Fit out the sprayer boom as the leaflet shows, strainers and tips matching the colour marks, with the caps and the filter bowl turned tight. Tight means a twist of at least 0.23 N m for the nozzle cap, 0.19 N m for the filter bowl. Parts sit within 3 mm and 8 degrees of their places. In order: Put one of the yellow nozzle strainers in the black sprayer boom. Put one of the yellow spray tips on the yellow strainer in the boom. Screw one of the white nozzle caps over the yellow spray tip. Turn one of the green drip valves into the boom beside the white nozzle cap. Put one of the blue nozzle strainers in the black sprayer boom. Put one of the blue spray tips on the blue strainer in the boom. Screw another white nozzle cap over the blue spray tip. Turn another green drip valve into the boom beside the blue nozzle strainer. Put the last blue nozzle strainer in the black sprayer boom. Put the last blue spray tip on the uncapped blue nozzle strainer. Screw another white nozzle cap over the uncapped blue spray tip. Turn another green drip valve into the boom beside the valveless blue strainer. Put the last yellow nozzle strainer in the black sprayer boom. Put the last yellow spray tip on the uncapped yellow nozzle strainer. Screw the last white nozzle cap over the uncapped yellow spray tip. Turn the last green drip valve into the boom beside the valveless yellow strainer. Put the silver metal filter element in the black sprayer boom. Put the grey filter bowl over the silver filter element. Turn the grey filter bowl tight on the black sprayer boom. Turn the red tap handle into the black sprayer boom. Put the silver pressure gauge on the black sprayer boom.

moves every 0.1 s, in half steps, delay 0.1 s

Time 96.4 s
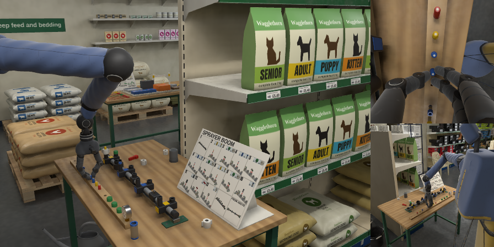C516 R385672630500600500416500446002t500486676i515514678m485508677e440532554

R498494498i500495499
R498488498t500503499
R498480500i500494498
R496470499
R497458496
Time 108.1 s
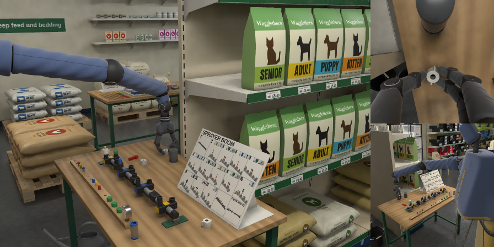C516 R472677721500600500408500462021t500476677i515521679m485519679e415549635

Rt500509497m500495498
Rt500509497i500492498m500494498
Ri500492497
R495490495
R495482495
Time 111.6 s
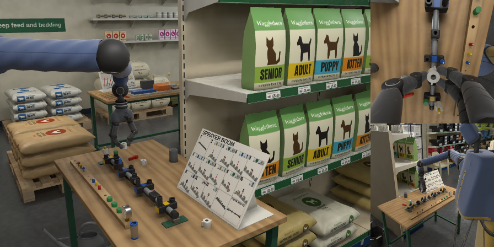C516 R426638640501600500415501448018t500479677i515520678m485519678e439524537

R484542473498498502500t500509497m500494498
R491544488t500508497i500492497
R495538497
R498528498t500510497i500491497
R498518498t500511496m500493497
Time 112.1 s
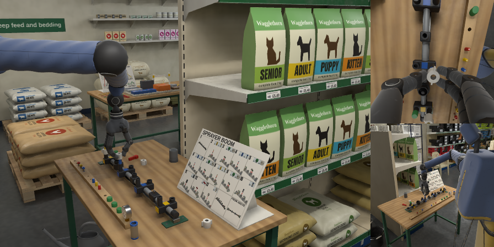C516 R422648634500600499416500446019t500478677i515520678m485519678e439525535

R498512498
Ri500490497
Rt500509497i500492497m500494498
hold
hold
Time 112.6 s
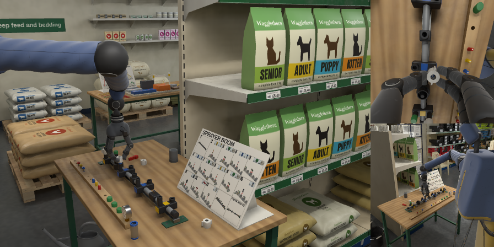C516 R422652634500600500416500446018t500479677i515520678m485519677e439525535

hold
hold
R498498500
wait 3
R498498498
R498500498
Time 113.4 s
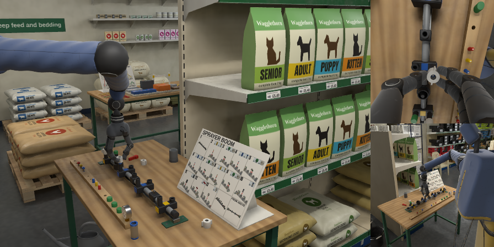C516 R422652634500600500416500446018t500479677i515520678m485519678e439525536

R498504498
R498508500
R498510500
R498510498
R498508498
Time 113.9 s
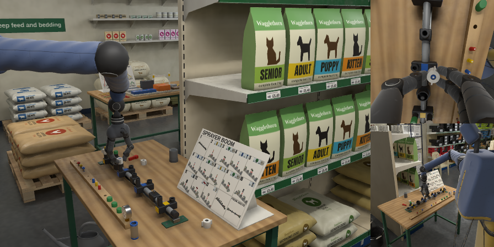C516 R422654634500600500416500446018t500479677i515520678m485519677e439525537

R498506498e501494504
R498504498
R498504498
hold
hold
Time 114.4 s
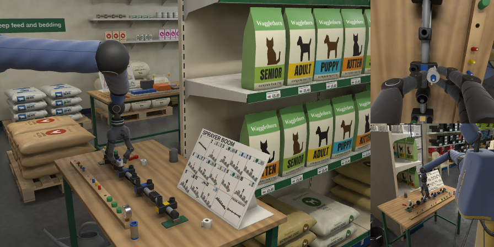C516 R422657634500600500416500446018t500479677i515520678m485519677e439525538

Rt500511496i500491497m500493498
Rt500512496i500490497
Rt500514494i500488496m500490497
R498498498502510500500t500519492i500484494m500487495
R498498498502522500500m500486495
R498498498500534500500t500519492
R498498498500544500500
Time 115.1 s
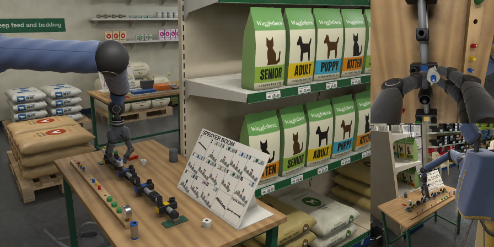C516 R422657634500600500410500456017t500479676i515520678m485519677e439525537

R498498498500556500500
R497498496500566498500
R497498496500570498500
R497498496500570500500
R497498496500568500500
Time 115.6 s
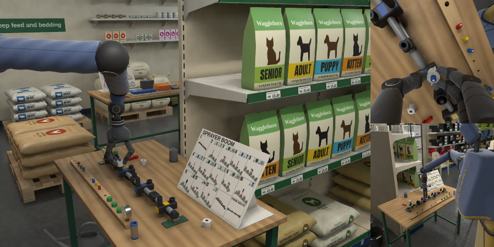C516 R422657634500600500401500517017t500479676i515520678m485519677e439525537

R497498496500568500500
R495498497500568500500
R495498497500570500500
R496498499500570500500
R496498499500568500500
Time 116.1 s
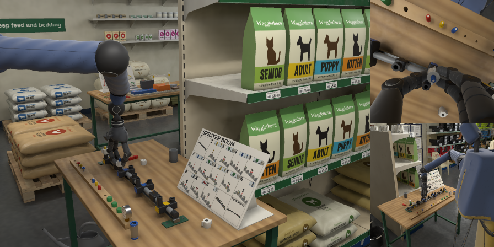C516 R422657633500600500426500568017t500479676i515519678m485519677e439525537

R496498499500560500500
R496498499500552500500
R496498499500540500500
R496498499500530500500
hold
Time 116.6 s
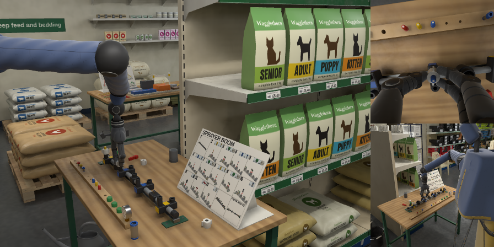C516 R422658633499600500467500594017t500479676i515518678m485520678e439525537

R498498500500506498500
Ri500487496m500485495
R498498500500502500500
Rt500522490i500485494m500482493
R498498500500510500500t500524489i500484494m500481493
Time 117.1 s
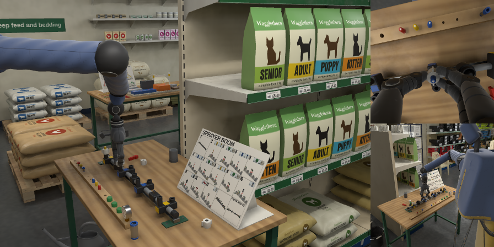C516 R422657633500600500469500595017t500479676i515518678m485520678e439525537

R498498500500518500500t500525488i500483493m500480492
R498498500500528500500
R498498500500536500500t500525489
R498498500500540500500
R500498500500538498500i500486494
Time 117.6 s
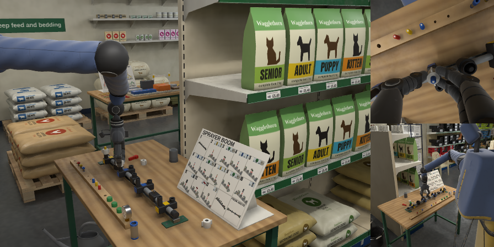C516 R421658633499600500493500600016t500479676i515515677m485521678e439525537

R502496502500532498500
R502496502500524500500
R504496501502516500500i500490496m500477491
hold
hold
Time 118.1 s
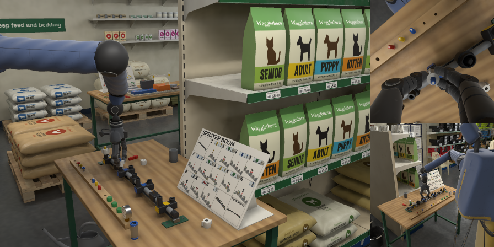C516 R421658633500600500510500600015t500479676i515513677m485521678e439525537

Rt500519492i500493497m500482494
Rt500507498i500498499m500494498
Rt500499500i500501500m500501500
Rt500498500i500502500m500502500
Rt500497500i500504500m500503500
R504496499500502500500t500497500i500506500m500504500
R504496499t500488500i500520501m500511500
Rt500486500i500523501
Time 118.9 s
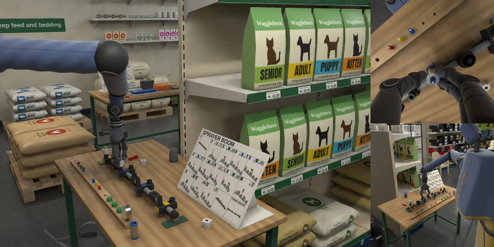C516 R422658633499600500511500599025t500475677i515518677m485526678e439525537

Rt500491500m500507500
Ri500506500
Ri500499500
Ri500497500
hold
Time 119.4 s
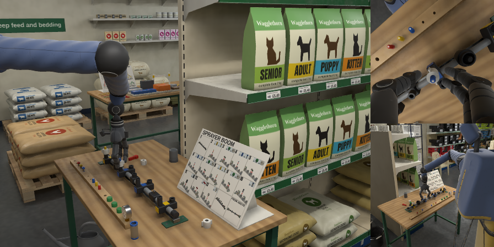C516 R422658633499600500511500599049t500463677i515536678m485534678e439525537

hold
R498490498500498500500t500505500i500495500m500496500
R498480498500496500500t500506498i500496499m500495499
R498464498500492500500t500503500i500498500m500497500
R497454496500488498500t500506499i500496500m500495499
R497446495500482498500t500512497i500491498m500491498
